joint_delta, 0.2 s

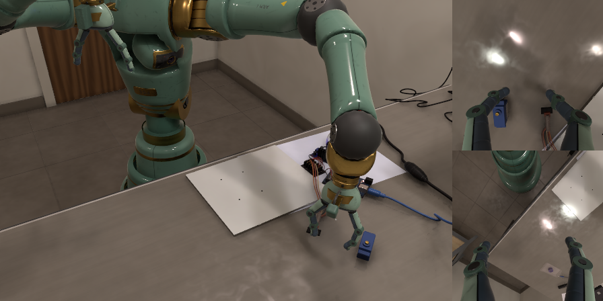R joints 108 3 -65 88 100 -115 0, 350 70 271, 0 0 -100, 0 100 0, 83, tips 0 -49 96, 0 49 97. L joints -52 116 29 64 123 -59 60, 438 472 64, 17 -5 -98, -26 -96 0, 41, tips 0 27 97, 0 -26 97. Torso joints 271. Camera 924 442 536, -80 -23 -56, -27 96 0

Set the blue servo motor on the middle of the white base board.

L532467491495484475473501t500500500i500500500
